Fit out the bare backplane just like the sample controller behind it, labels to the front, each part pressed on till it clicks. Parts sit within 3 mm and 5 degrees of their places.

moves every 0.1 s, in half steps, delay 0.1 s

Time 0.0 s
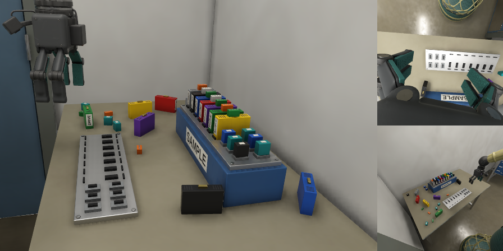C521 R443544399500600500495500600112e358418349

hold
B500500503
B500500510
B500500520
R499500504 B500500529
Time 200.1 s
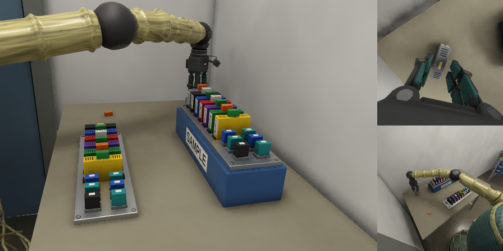C521 R516586563500600500453500412042e456516459

R500524500
R498514500
hold
hold
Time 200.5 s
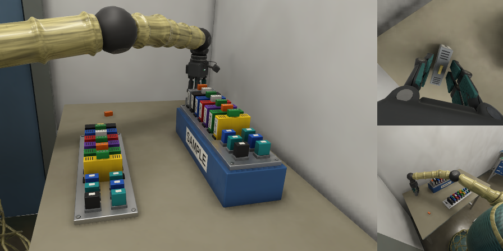C521 R516591563500600500453500412042e457519459

R500500500500500500460
R500500500500500500460
R500500502500500500460
hold
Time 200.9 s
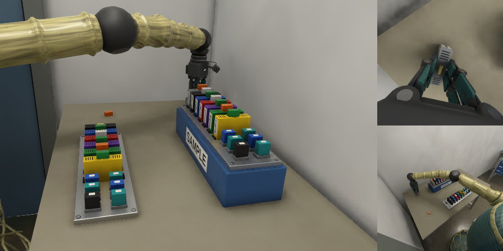C521 R516591563500600500453500412026e457519459

R500496500
R500484500e501498496
R500470498
R500462498
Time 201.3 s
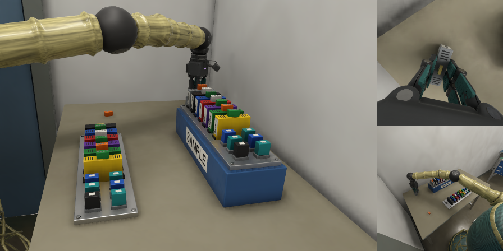C521 R516589563500600500453500412025e457519459

R498460500
R498476502
R500492500
hold
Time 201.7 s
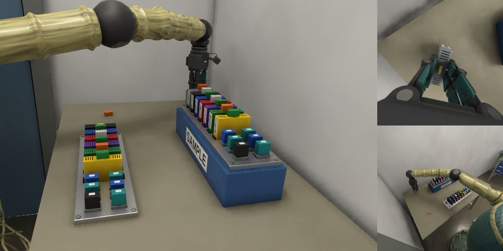C521 R516583563500600500453500412025e456515459

hold
hold
hold
R493498494500510500500
R483494486500522500500
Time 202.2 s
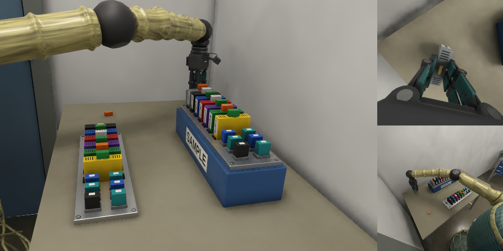C521 R516583563500600500453500412025e456515459

R470490471500536500500e520472445
R453490455502546500500e527456422
R438492439502556502500e524442407
R428490427500562502500e519438404
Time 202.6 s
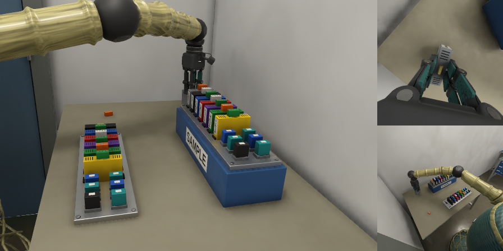C521 R510582557501600500432501426025e460508448

R423494422500562502500
R423498422499562504500
R421496419499562504500e497438420
R420494419500562502500e493438421
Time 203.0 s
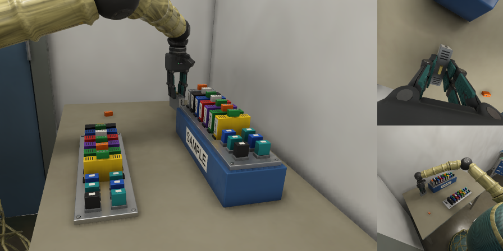C521 R494581541501600501407501464025e463494428

R419492421500562502500e487438430
R420492425499562504500e481438438
R423494424499562504500e476438440
R421494419500560502500e473438439
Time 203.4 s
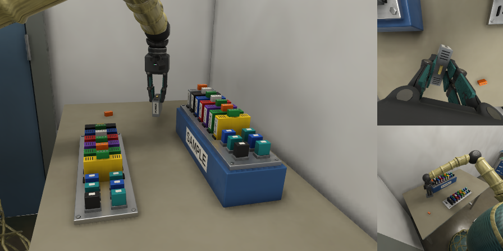C521 R477580523501600501401501510025e460480412

R422496415498560502500e468438442
R422498417498562502500e464438449
R423500422500562502500e461440453
R427500423500562502500e458440456
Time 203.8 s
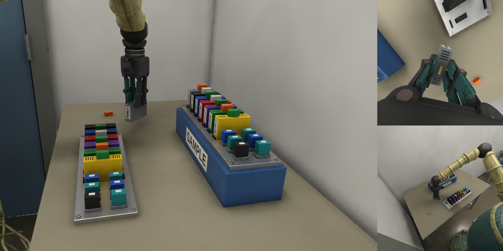C521 R460579506501600501416501554025e453466399

R432502428500558502500e458446466
R438502437500554502500e458450475
R450504450498548502500e463458484
R460504458498542502500
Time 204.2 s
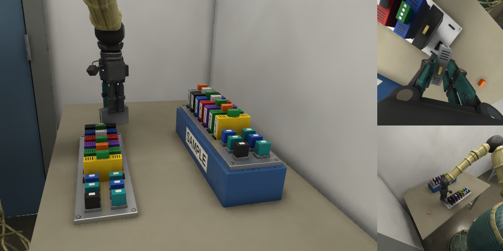C521 R445580490501600501446500584025e444453391

R470508469500534502500
R480510481500528502500
R490514490500516502500
R497514497
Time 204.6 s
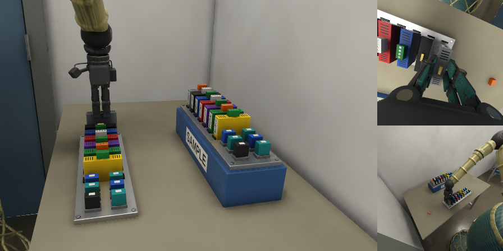C521 R439582483500600500471500596025e438447390

hold
hold
hold
R500500500
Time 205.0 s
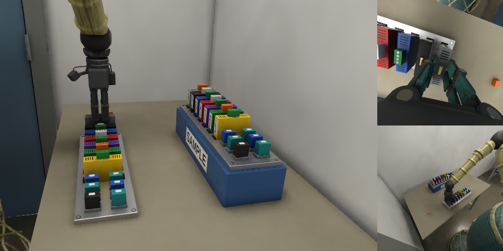C521 R438584482499600500473500596025e438447391

R500500500
hold
R500502500
R500506500
R498510500e505504507
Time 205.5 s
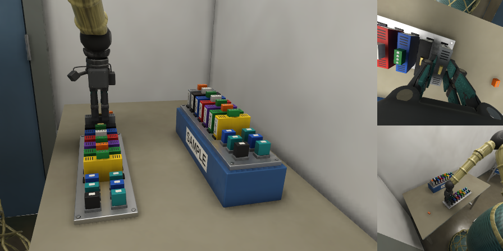C521 R438584482500600500473500596025e439447391

R498512500e506504510
R498512502e506504510
R498512502e504504509
R498514502500500500500e504506509
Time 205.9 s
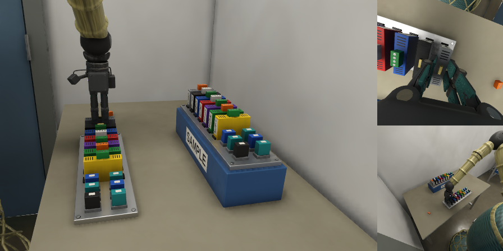C521 R438586482500600500473500596025e440448393

R498514502e507508508
R498514502e507508508
Re504506511
hold
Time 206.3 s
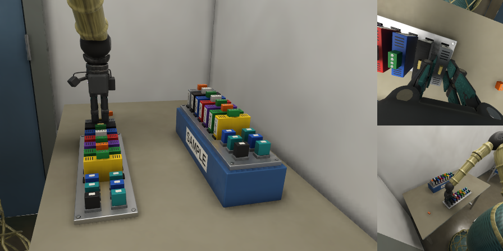C521 R438588482500600500473500596025e440449394

hold
R498508502
R498502502500500500515
R496502501500500500505
R498500502
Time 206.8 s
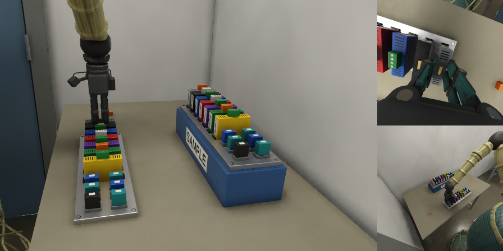C521 R438588482500600500473500596030e440449394

hold
R500496498
R500484498e497496487
R502466500e493492478
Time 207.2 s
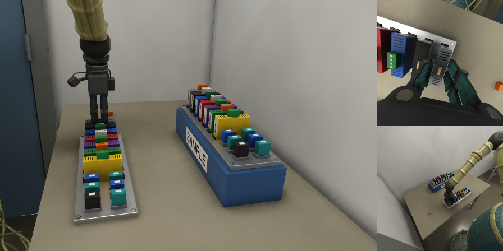C521 R438588482500600500473500596031e440448394

R510444502500496500500e488490463
R520428500500488500500e486492450
R543420501500482500500e494502445
R565424504500476500500e507514450
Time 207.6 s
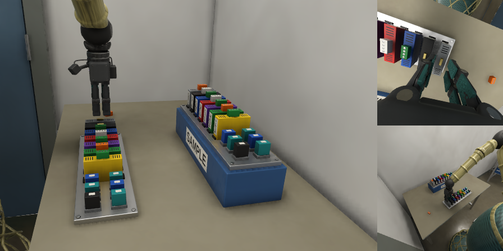C521 R440577482500600500469500595031e437446386

R582436508500472500500e517524461
R592446508498472500492e522530474
R596456509498472500500e524532485
R598462511500470500500e526532493
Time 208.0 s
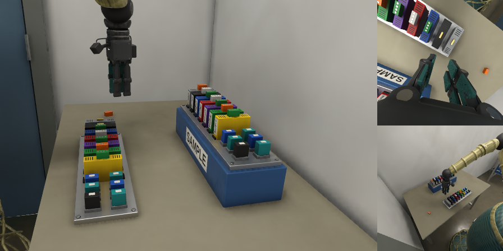C521 R457562484500600500451500587029e440451377

R602466510500470500500e527534500
R604470511500470498500e527534506
R604474511500470498500e530536513
R604478511500470498500e531536519
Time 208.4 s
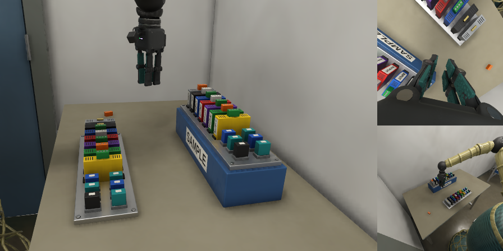C521 R479554486499600500433499574023e446458376

R606486513500470498500e531538525
R606490513500470498500e532540532
R608496511498470498500e533542536
R608500511498470498500e534546542
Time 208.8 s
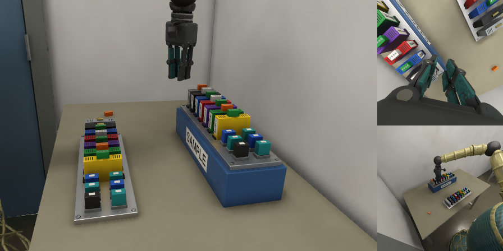C521 R502550488499600500418499557023e453467381

R608506511500470498500e531546546
R606514511500470498500e530550548
R604524513500470498500e531556554
R599538514500470498500e530562558
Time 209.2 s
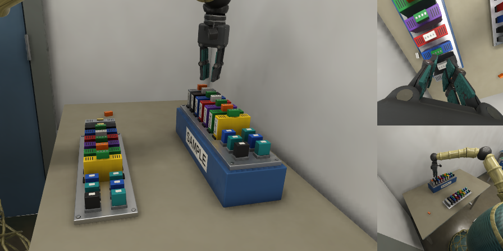C521 R525551491499600500407499537023e460477391

R591554514501472496500e529566555
R582566510499474496500e526568551
R564582506499476496500e524568542
R548596506500480498500
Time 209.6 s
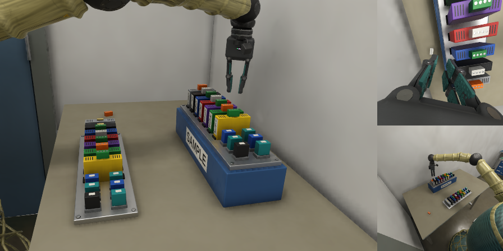C521 R545561493499600500401499517023e466492403

R525604506500486498500
R510600502
R502586500e511542498
R502568500e509538498
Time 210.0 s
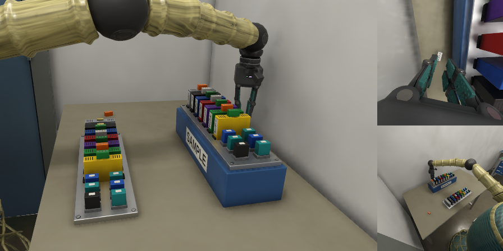C521 R552582494499600500400499506023e470505409

R502548500
R500528500
hold
R500502500
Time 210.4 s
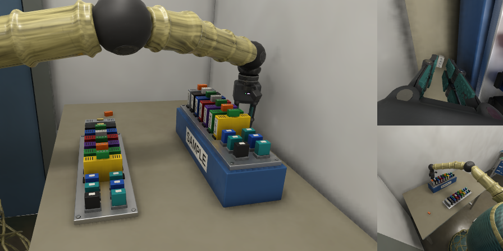C521 R552593494499600500400499506023e471511409

R500500498
hold
R500500500
R500510502500498500500
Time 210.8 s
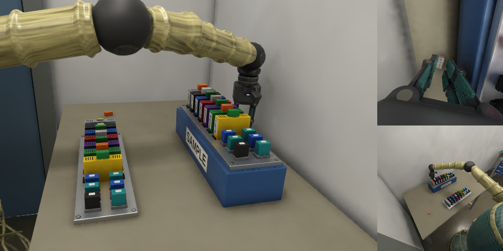C521 R552594494500600500400500506023e471511408

R500524500500496500500
R500532498
R500530500500498500500
R500522502
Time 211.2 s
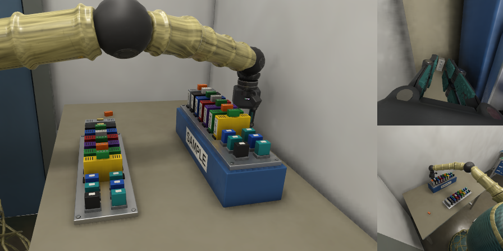C521 R552598493500600500400500505023e471513409

R500514502
R500506500
hold
R498500502500500500477
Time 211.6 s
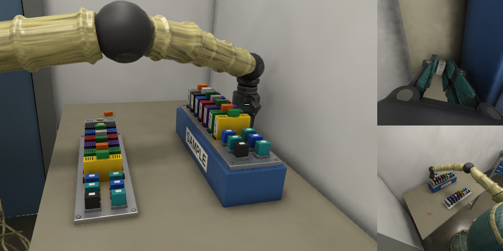C521 R552602494500600500400500504023e472515409

hold
R500498500
hold
R500496500
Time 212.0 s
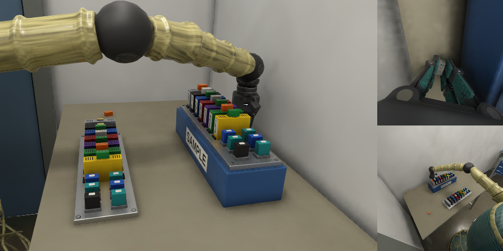C521 R552602494500600500400500504014e472515409

R498484500
R498464500e498486491
R500440500e496478491
R500428500
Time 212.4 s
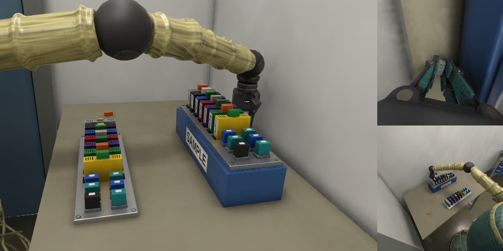C521 R552598494500600500400500504014e471513409

R500434500
R500448502
R500472502
hold
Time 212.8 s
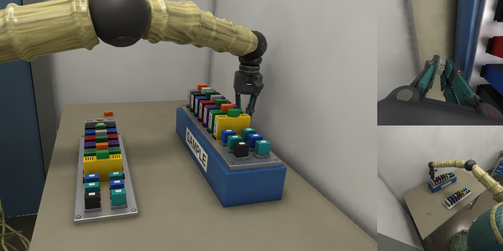C521 R552584494500600500400500504014e470506408

R498500498
R498500500
R500496500
R500484502
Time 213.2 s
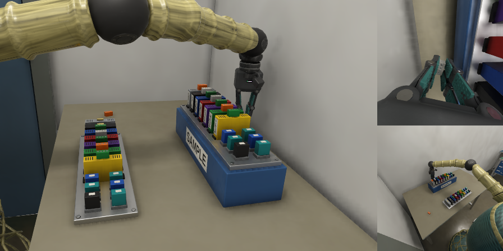C521 R552583493500600500400500504014e470505408

R500468500500498500500
R493442496500492500500e494474490
R481422494500484500500e491462477
R465412492500474500500e487450466
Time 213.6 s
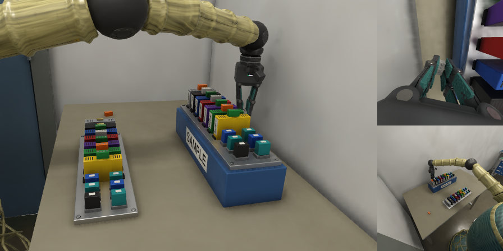C521 R552576493500600500400500501014e469502407

R446418492500468500500e483446455
R433430489500464500500e481446445
R423442485500464502500e482452443
R419456484500464502500e484464441
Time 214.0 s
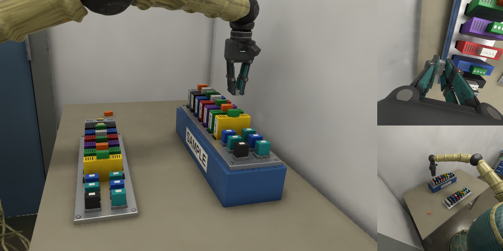C521 R541559491501600500402501479014e466490397

R417472486500462502500e484472441
R417486486500462502500e487480446
R417494486499464504500e488486450
R415500485499464504500e488490452
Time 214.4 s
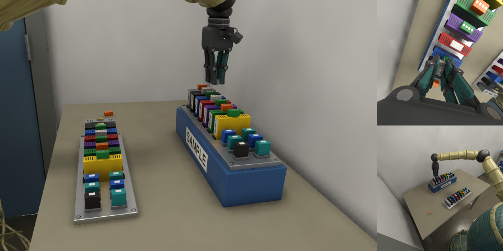C521 R524552488501600500412501453014e462483384

R413502485500462502500e488492450
R411504485500462502500e488494452
R413506485500462502500e489496457
R413510485500462502500e491500459
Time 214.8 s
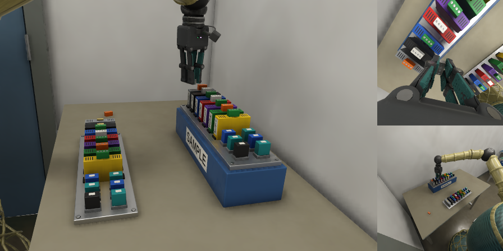C521 R505552484501600500428501430014e459481373

R413512487500462502500e492500463
R413514487500464502500e493502468
R415516487500464502500e492504470
R416518484500462502500e492506470
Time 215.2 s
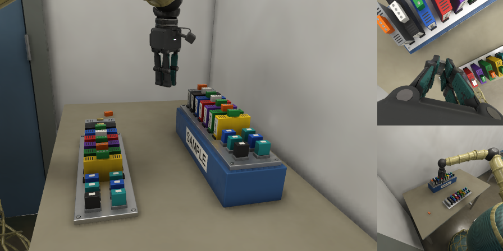C521 R486554481501600500451501413014e457480365

R413518485500462502500e496508472
R413520485500462502500e497510477
R415526485500462502500e498512479
R418530484500462502500e500512484
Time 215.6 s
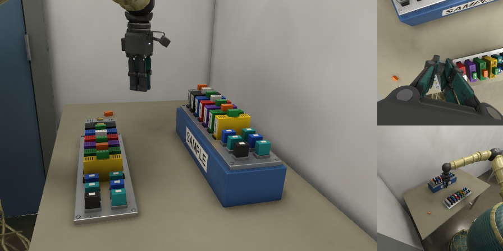C521 R468558477501600500477500403014e456481359

R419534484500464502500e501512486
R423540485500464502500e504518491
R431544487500464502500e507522495
R444548492500468502500e510522500
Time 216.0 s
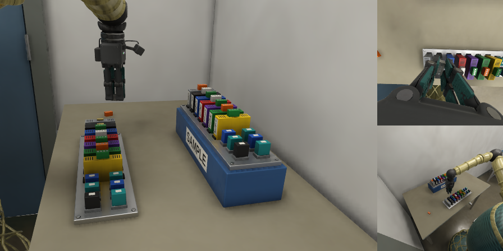C521 R451565473501600500505500400014e456484356

R458550495500474502500e513524507
R474548498500482502500e513522505
R486542499500488500500e513524507
R494530501500494500500e509516504
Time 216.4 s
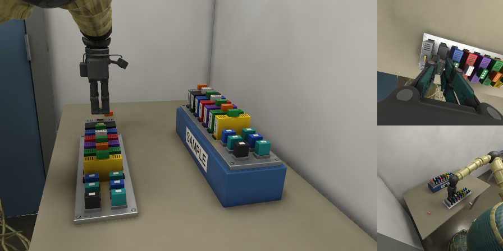C521 R441576472500600500525500403014e458489357

R498518502
hold
R500502500
hold
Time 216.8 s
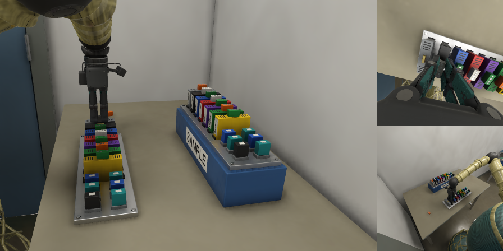C521 R440581472500600500527500404014e460491358

hold
R500502500
R500506500
R500510500
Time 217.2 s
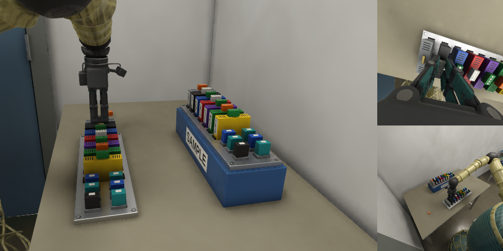C521 R441581472500600500527500404014e460491357

R500514500
R500514500
R500512500
R500510500
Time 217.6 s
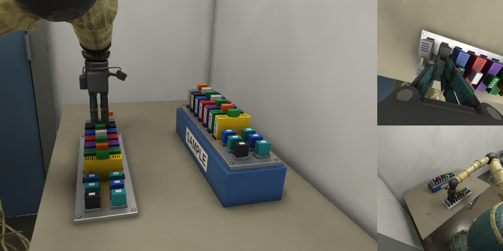C521 R441584472500600500527500404014e460492358

R500512500
R500514500
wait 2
R498508500
R498502500500500500514
R498500500500500500505
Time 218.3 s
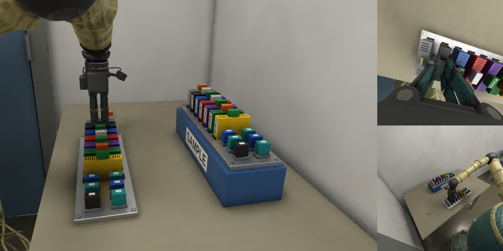C521 R441584472500600500527500404014e460492358

hold
hold
hold
hold
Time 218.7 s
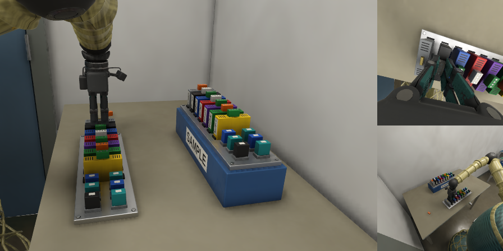C521 R441584472500600500527500404019e460492358

R500502500e503508497
R500508502
R500512502
R500494500
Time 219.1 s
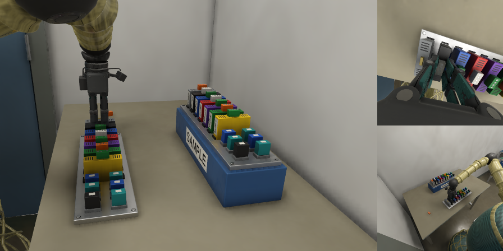C521 R440585472500600500527500404020e461493358

R500478500
R502458500e490482490
R500448502500502500500e488480489
R500462510500510500500
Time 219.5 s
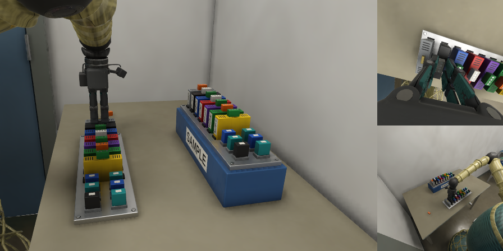C521 R441580472500600500527500404020e459491357

R499480524500518500500
R496494548500530500500
R491502570500538500526e516480577
R487504589500544500500e517482600
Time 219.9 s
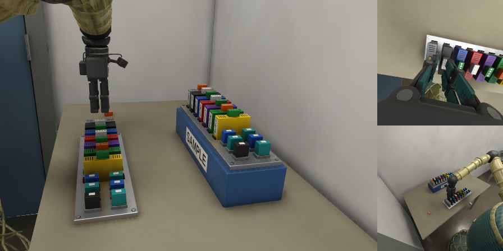C521 R440574477500600500514500401020e459486362

R486504601500548500500e514480614
R485508605500548500500e509482617
R485512605500548500500e503484615
R486516603502548498500e498488612
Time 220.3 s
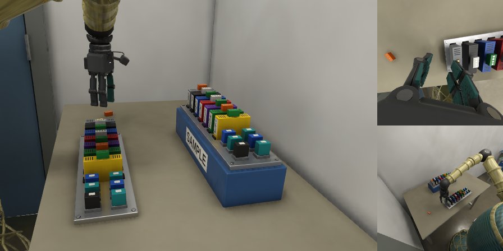C521 R437576498500600499479499402046e462482386

R485516605502548498500e496494612
R486522603502548500500e492500611
R486530599502546500500e489504606
R489536590502544498500e487508597
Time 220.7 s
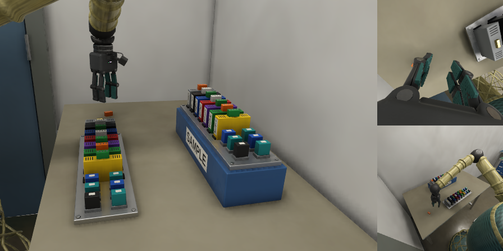C521 R434580520500600499445499416046e460480411

R489538577502540498500e487512585
R491540558502532498500e492518566
R495540540502524498500e494516548
R498532520502516500500
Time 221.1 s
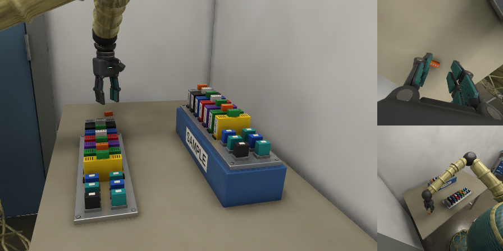C521 R431588537500600499423500436046e458483430

R498522508500508500500
hold
R500502500
hold
